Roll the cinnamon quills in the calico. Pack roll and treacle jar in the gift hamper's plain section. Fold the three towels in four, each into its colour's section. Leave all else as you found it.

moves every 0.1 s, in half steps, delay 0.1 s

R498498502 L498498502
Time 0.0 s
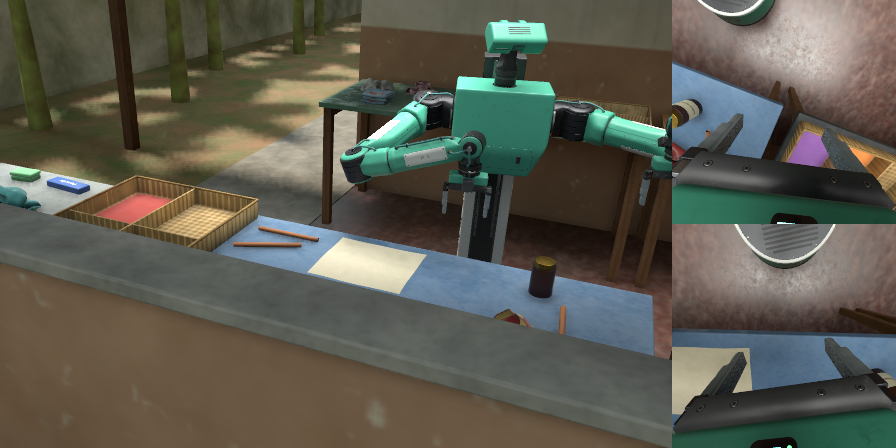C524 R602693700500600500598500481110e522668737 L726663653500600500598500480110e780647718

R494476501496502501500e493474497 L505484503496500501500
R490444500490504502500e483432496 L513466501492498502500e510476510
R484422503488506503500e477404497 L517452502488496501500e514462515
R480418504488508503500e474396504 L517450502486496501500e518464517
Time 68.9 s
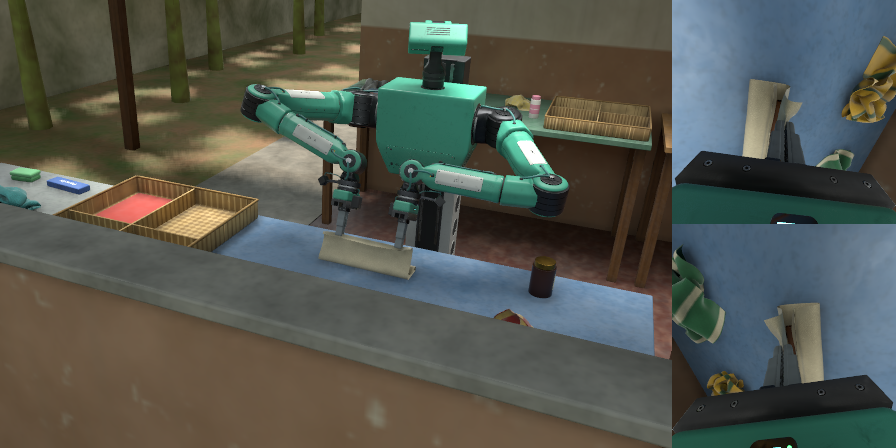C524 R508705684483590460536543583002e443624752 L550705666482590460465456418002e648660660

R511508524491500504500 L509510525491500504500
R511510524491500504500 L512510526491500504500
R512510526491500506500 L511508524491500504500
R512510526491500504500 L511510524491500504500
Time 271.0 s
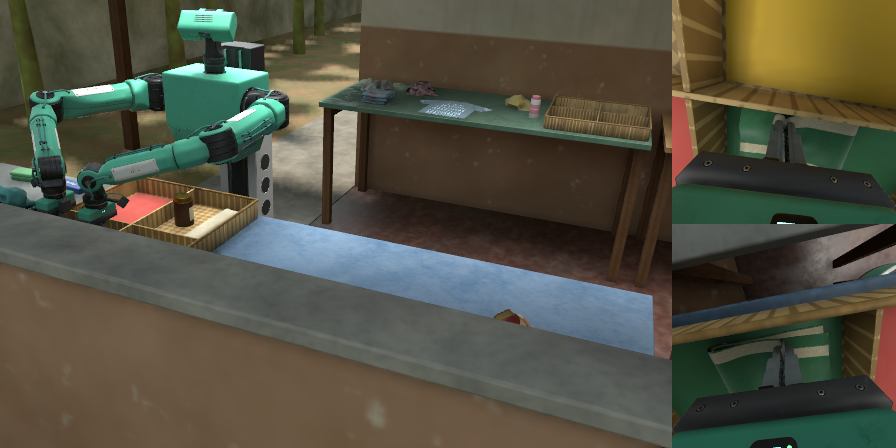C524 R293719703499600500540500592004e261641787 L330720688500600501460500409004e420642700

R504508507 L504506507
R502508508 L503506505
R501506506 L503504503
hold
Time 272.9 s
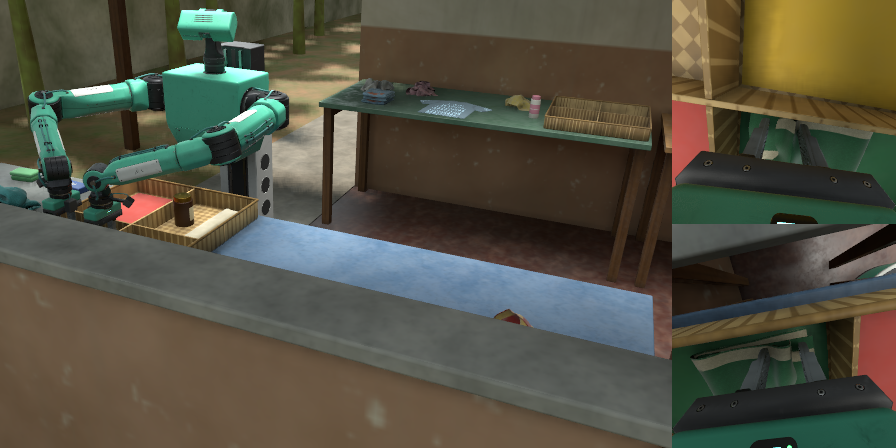C524 R296721708500600501539500592040e259642790 L332722692500600501460501409040e422642699

R504498509 L504498509
R504498507 L506498507
hold
hold
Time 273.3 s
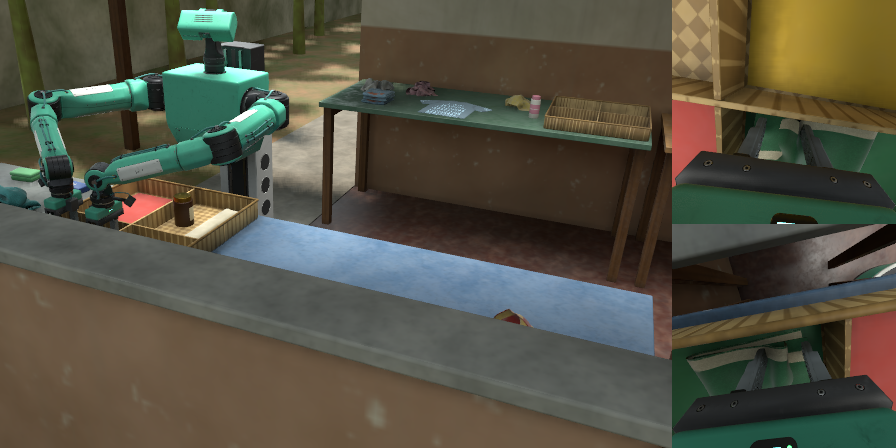C524 R296721709500600501539500592048e258642791 L333722694500600501459501409048e423642699

R502498502
hold
R502490502 L500492502
R504476501 L498478502498500500500
R504468501 L498466502
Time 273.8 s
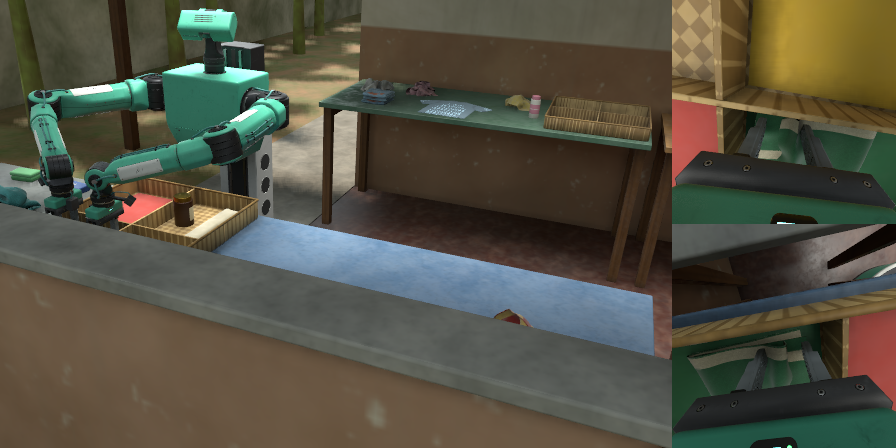C524 R296719709500600501539500592048e258641791 L333720694500600500460500409048e423641699

R505466503 L498464502
R500456502 L500454498
R494436499e498468502 L503436493e502466502
R489422496e499462504 L506422489e506458501
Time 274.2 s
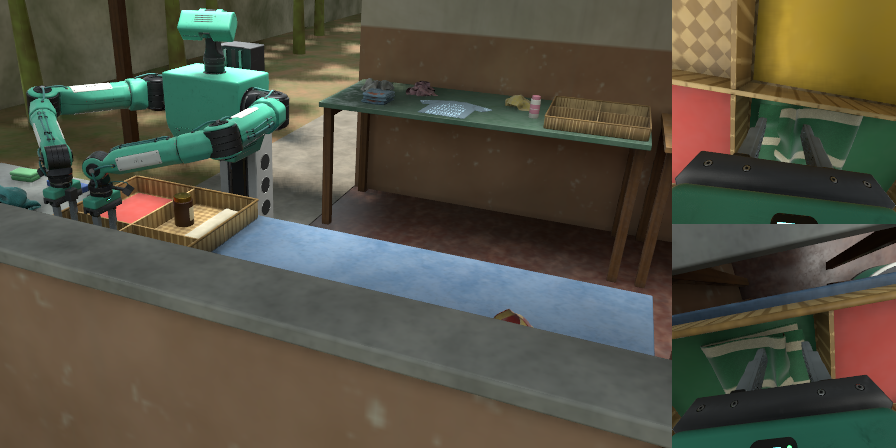C524 R296709709500600500539500592048e257636792 L332709693500600500459500409048e424636699

R489416498e499464504 L508418488e507460503
R489418496e501470504 L507420486500498500500
R489418494e504466501 L507420484
R489420494e506466501 L509418484
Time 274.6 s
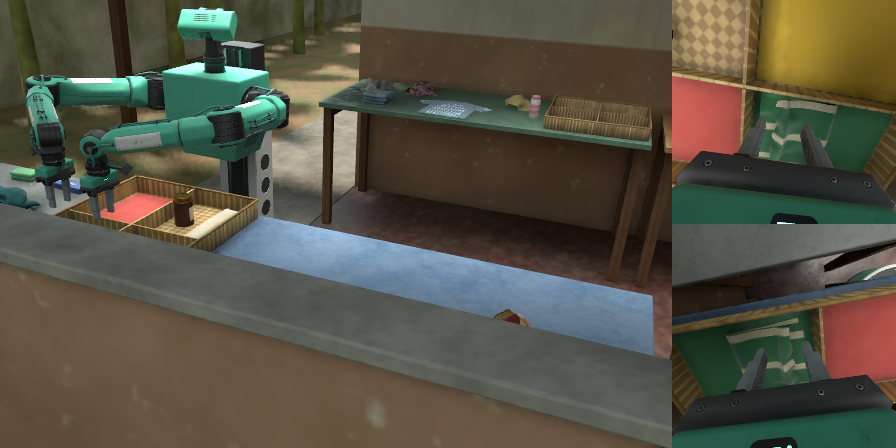C524 R293691708500600500539500592048e257627794 L333692690500600500460500408048e426626699

R489420494e508468498 L512420487
R493436495 L510438492
R499470496 L505470497
hold
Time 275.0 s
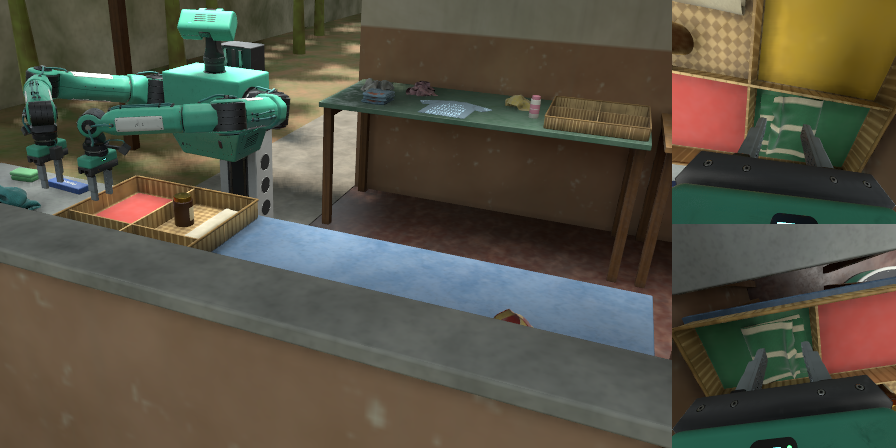C524 R291679707500600500539500592048e258622794 L335679688500600500460500408048e427621700

hold
hold
hold
R501496504
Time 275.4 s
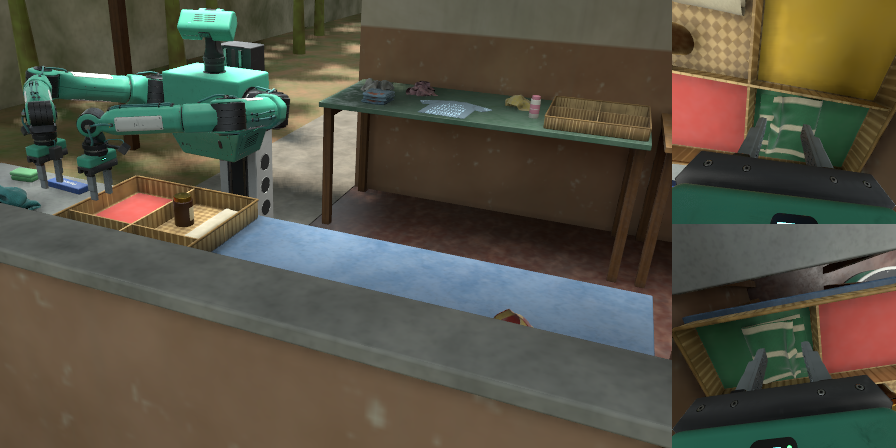C524 R291679707500600501539500592048e258622794 L335680687500600500460500408048e427621700

R501498504 L503498503
hold
R502498502
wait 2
R506530501500502500497 L497528503500500500497
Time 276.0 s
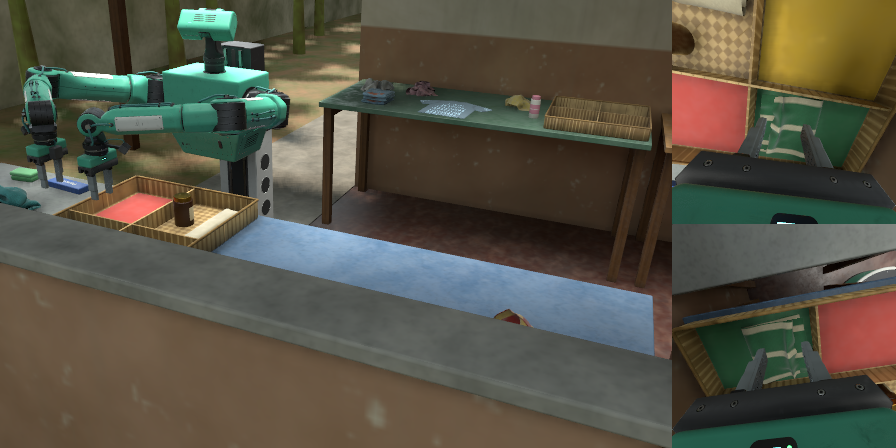C524 R291679707500600501539500592048e258622794 L335680688500600500460500408048e427621700

R510562498498502500494 L491560504500500500494
R511576496e503536487 L488576503
R511572494500500498497e507532484 L488572503500502500497
R511570496 L489570504e478538501
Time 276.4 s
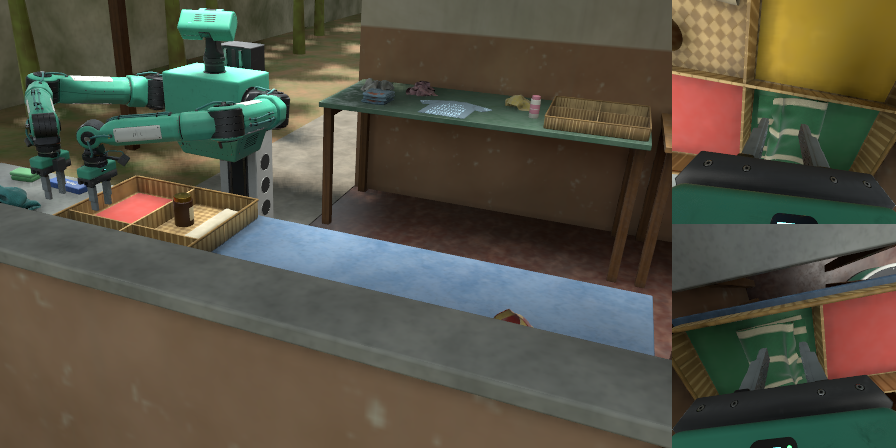C524 R293692706500600500540500592039e258629792 L333693688500600500460500408039e424629700

R512570497500500500497 L489570506500500500497e478536503
R512572497 L490572508e478540505
R507570496 L493572506e482544504
R503548497 L497550503
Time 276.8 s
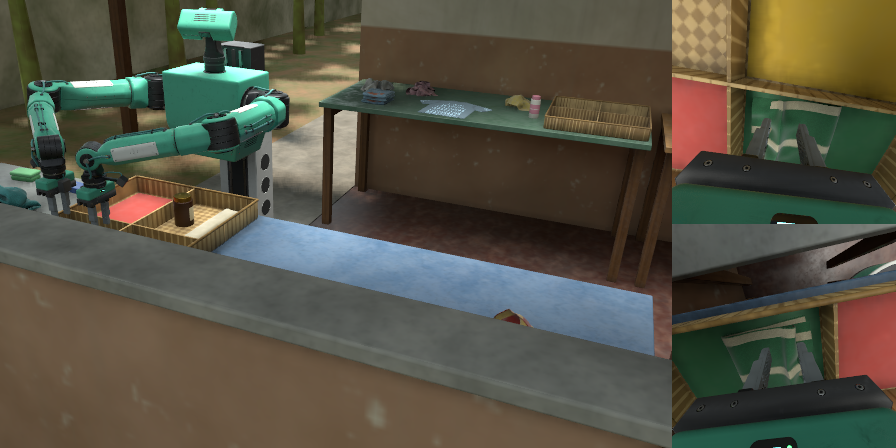C524 R295709705500600501540499592036e260637789 L330709689501600500460501409036e420637700

R504526499 L500528502
R502520502 L503518503
R500518500 L501518504
R500522502 L500520502
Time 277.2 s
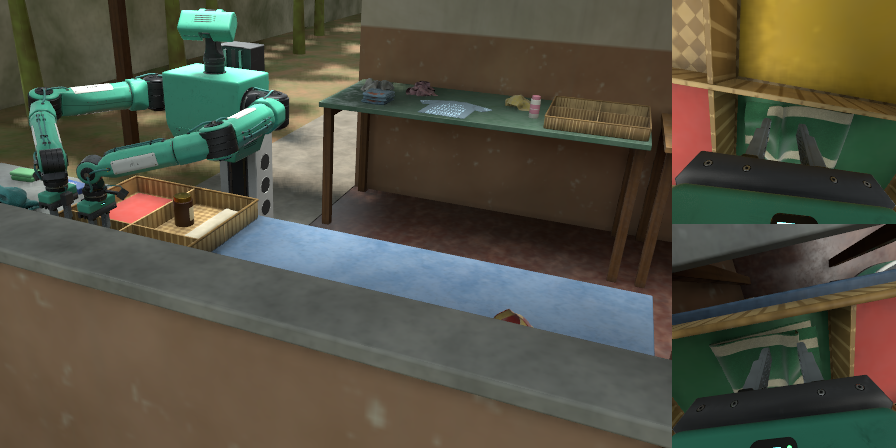C524 R295716705500600500540500592036e260640789 L330716689501600500460500408036e420640700

R502522502 L502522500
R502518502 L504522499
R502516502 L504520499
R500514502 L502510500
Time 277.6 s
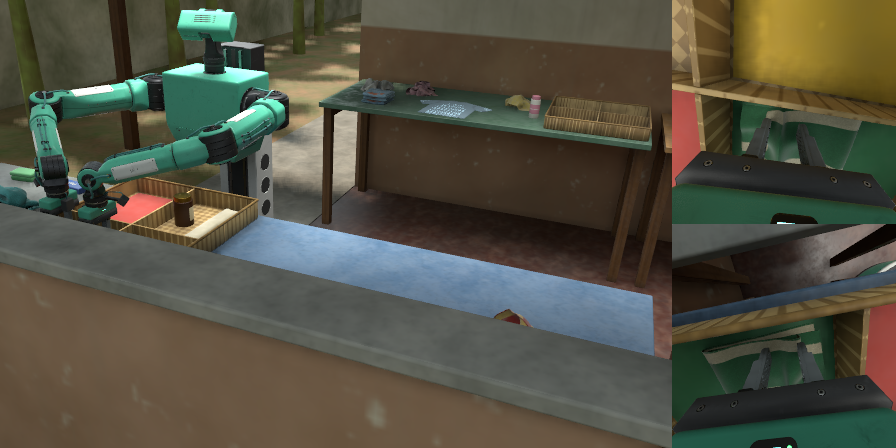C524 R295720704500600500540500592037e260642788 L330721689501600500460500409036e419643700

hold
hold
hold
hold
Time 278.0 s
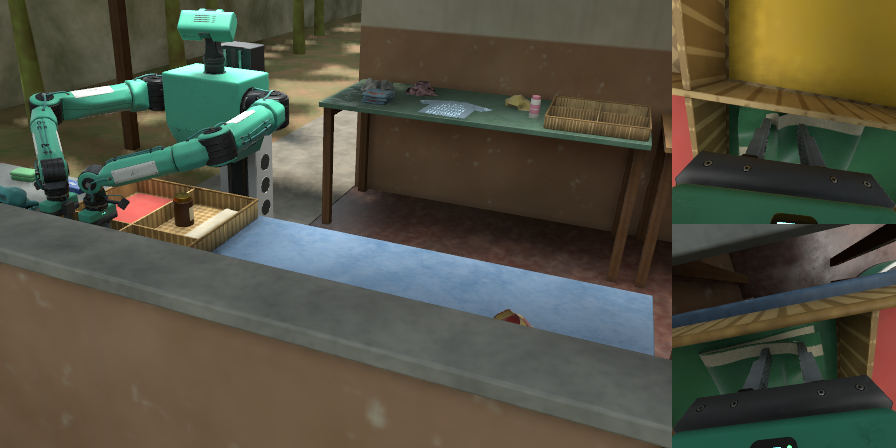C524 R295722704500600500540499592036e260643788 L329722689501600500460500409036e419644700

hold
hold
L500498500
hold
hold
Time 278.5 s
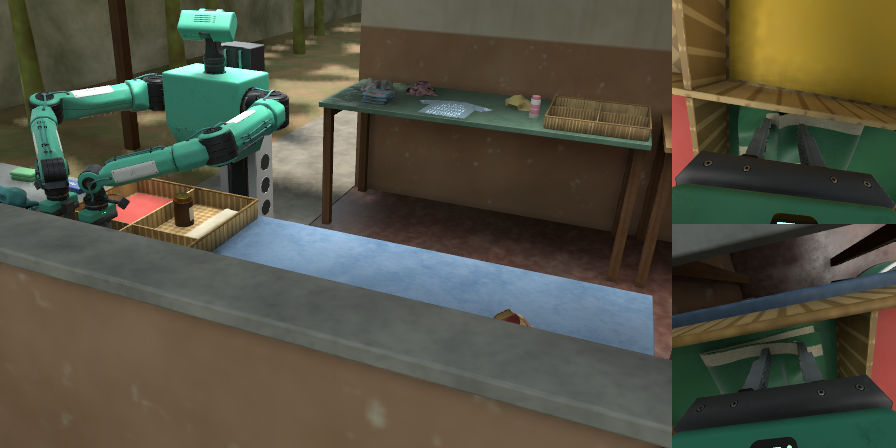C524 R295722705500600500540500592036e260643788 L329722689500600500460500408036e419644700

hold
L502500502
R502500502
R502502502 L502502502
R500504502 L502504502
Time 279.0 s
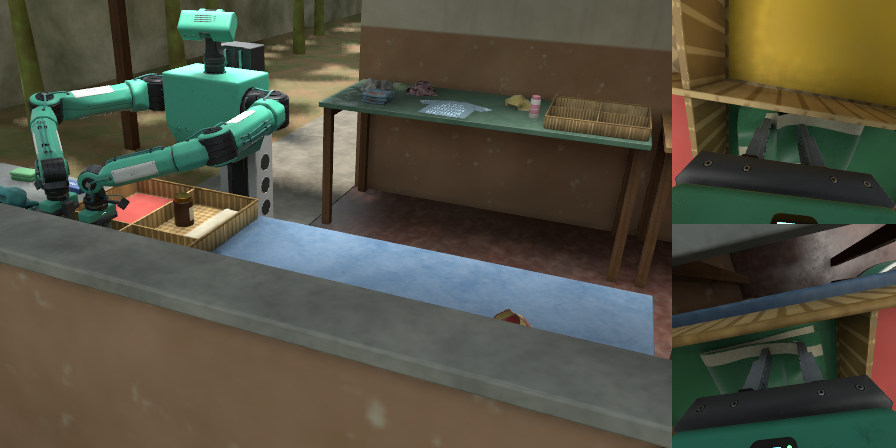C524 R295722705500600500540500592036e260643788 L329722689500600500460500409036e419644700

R500504502 L502504502
L502504502
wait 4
R500504502
hold
R501500504500500500503 L502504502500500500504
R503496503 L503504503
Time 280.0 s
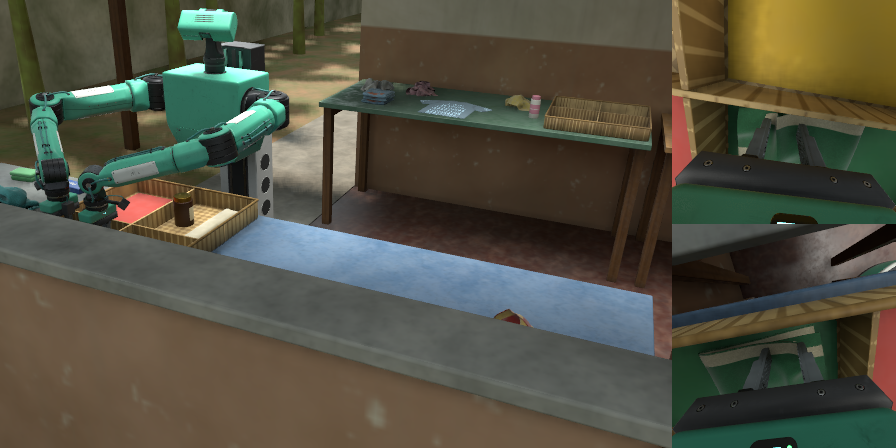C524 R295722705500600500540500592036e260643788 L329722689500600500460500409036e419644701

R503498505500500500504 L506502507500500500508
R503500505 L506502509
R503500505500500500503 L506502507500500500505
R504502507 L504502507
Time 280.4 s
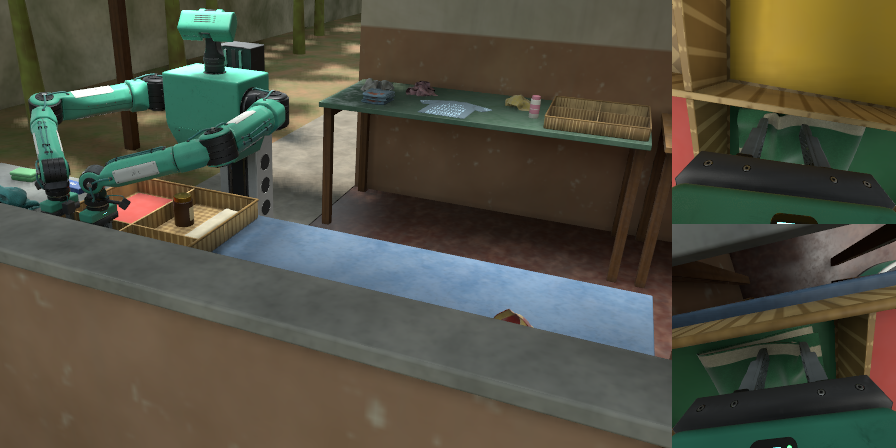C524 R295722705500600500540500592046e260643789 L330722690500600500460500408049e420644700

R504502507500500500503 L504504507500500500504
L504502509
R503502505500500500503 L506502509502500500505
R503502505 L506504507
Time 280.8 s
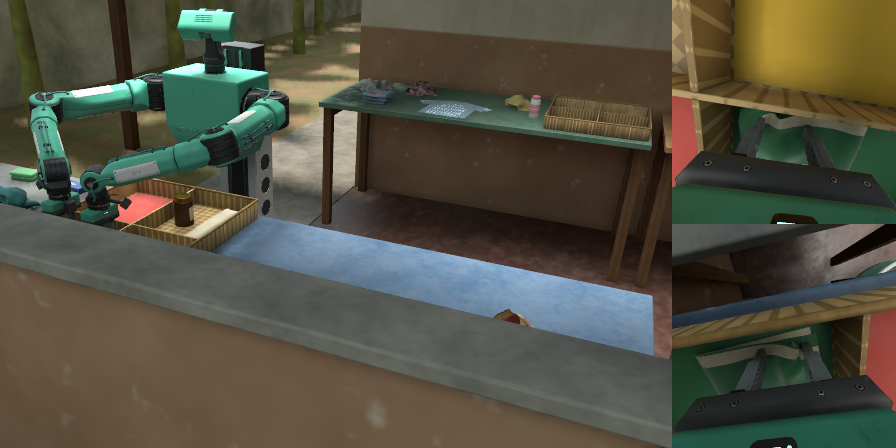C524 R295722706500600500540500592052e259643790 L330722691500600500460500408057e420644700

R503502505500500500504 L504504507500500500505
R504502507 L504504507
R503502505502500500497 L506502507
hold
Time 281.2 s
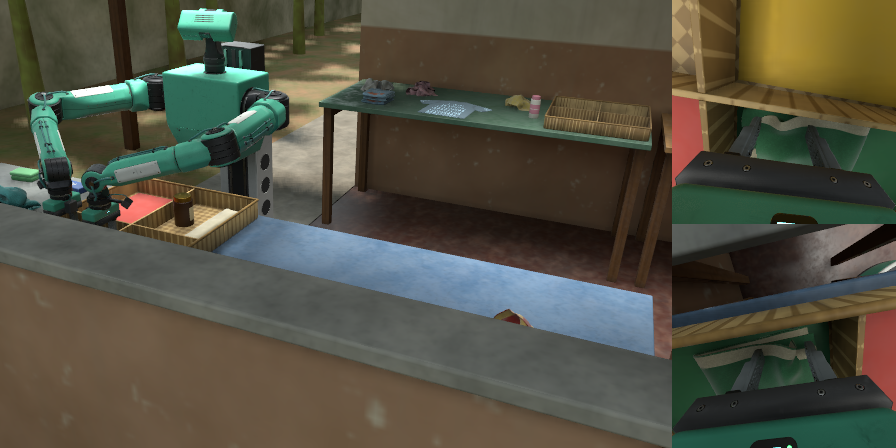C524 R296722707500600499540501592057e259643790 L331722692500600500460500408062e421644700

L503504503
hold
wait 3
R500492502500500500505 L502492502
R500482502 L502482502
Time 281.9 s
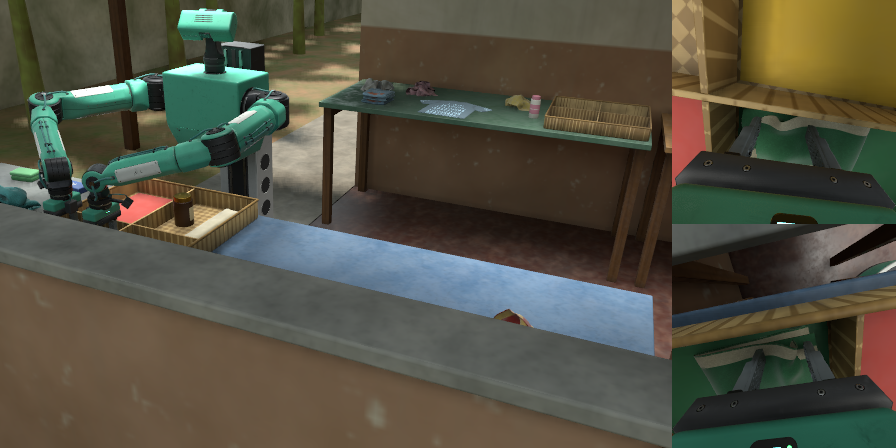C524 R296722707500600499540500592054e259643790 L331722692500600500460500408062e421644700

R500476502502500500497 L502476502
R502472502 L502474502500500498500
R504474501 L502474502
R502472502500498502500 L500472502
